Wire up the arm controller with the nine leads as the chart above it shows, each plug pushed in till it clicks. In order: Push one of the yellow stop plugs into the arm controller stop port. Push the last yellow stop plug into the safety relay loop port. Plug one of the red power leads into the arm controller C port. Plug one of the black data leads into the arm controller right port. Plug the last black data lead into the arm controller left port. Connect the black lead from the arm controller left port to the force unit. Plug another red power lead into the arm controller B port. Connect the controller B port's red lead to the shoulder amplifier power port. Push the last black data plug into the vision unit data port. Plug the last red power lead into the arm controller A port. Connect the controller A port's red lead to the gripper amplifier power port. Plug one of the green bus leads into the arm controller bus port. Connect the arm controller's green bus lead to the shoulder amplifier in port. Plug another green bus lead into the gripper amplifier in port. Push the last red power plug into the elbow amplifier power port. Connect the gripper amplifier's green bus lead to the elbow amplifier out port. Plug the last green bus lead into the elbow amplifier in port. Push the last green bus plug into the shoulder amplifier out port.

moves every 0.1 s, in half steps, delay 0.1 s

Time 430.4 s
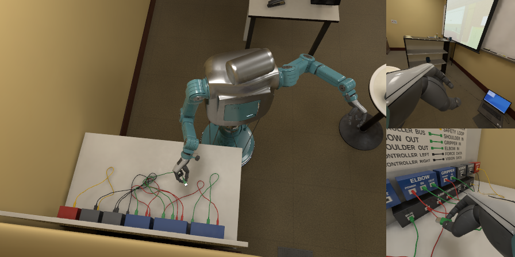C567 R473904336520573434404501472000t516537623i516558624m507545562e474910435 L709886412478564427404500528017t515475624i515430626m507457574e652877509

R570484405500534500500i506471484e535472364
R565488401500532500500e537456369
R555494398502532501500e553448379
R548498396502530501500t503525489i505474487e570442393
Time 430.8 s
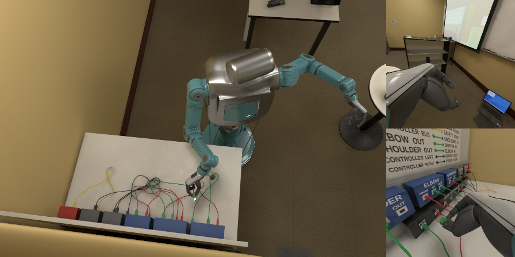C567 R486902314502573432400500497000t517537623i516558624m507545562e484902407 L709886412478564427404500528017t515475624i515430626m507457574e652877509

R534500404500524500500t503528486i506471485
R520502416500518500500
R505504434501510498500t504529486
R499502453499504497500
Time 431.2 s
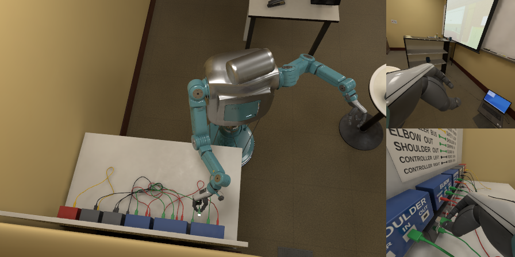C567 R490902298492574433401499511000t516537623i516558624m507545562e494892393 L709886412478564427404500528017t515475624i515430626m507457574e652877509

R497502476
Rt504526488i506473486
R500502500t503519492i504479491m500500499
Rt502512496i503486495
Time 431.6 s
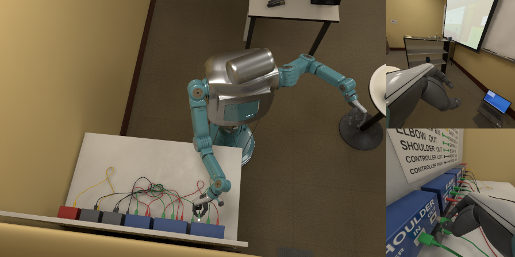C567 R490902293492573432401500512001t517536623i516559624m507545562e496887389 L709886412478564427404500528017t515475624i515430626m507457574e652877509

Rt501511496i502487495
hold
Rm500500501
R501498496508506501500
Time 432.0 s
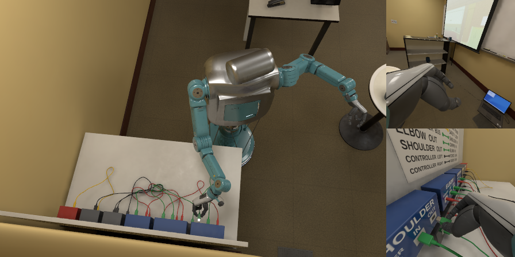C567 R490902293492573432401500512003t516534623i516559624m507545562e496887389 L709886412478564427404500528017t515475624i515430626m507457574e652877509

R503494491520516503500
R504490489522518503500t502516495i502485495
hold
R501498498504502499500t502514495i502486495
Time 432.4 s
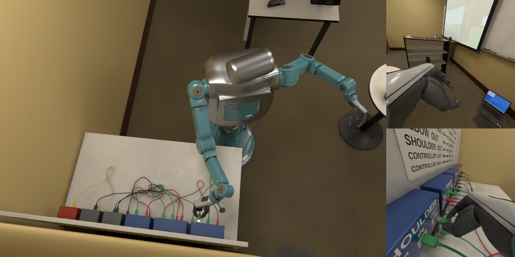C567 R490901292485581443402496521003t516534624i516560625m507545562e501878382 L709886412478564427404500528017t515475624i515430626m507457574e652877509

Rt502513496
hold
hold
hold
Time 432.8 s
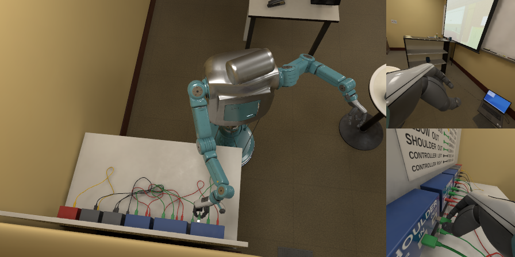C567 R490901292485581443402497521003t516534624i516560625m507545562e501878382 L709886412478564427404500528017t515475624i515430626m507457574e652877509

R498500499502498501500
R499498496502496501500
R500498494
R500500494
